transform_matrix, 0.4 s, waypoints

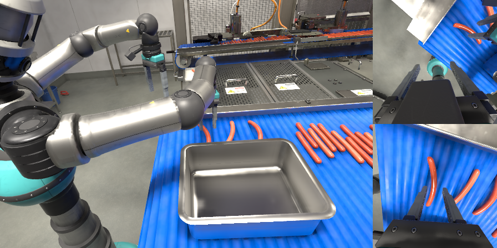R 517 -162 53, -1 0 -100, 81 -58 0, 40. L 435 6 184, 0 0 -100, 0 -100 0, 80. Camera 5 -622 510, 56 63 -54, 71 -70 -8
right matrix: 0.583 0.813 -0.006 0.517 0.813 -0.583 -0.001 -0.162 -0.004 -0.004 -1.000 0.053; gripper: 0.040
left matrix: 1.000 0.001 0.000 0.435 0.001 -1.000 0.000 0.006 0.000 0.000 -1.000 0.184; gripper: 0.080

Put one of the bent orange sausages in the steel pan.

right matrix: 0.583 0.813 -0.006 0.516 0.813 -0.583 -0.002 -0.160 -0.005 -0.004 -1.000 0.018
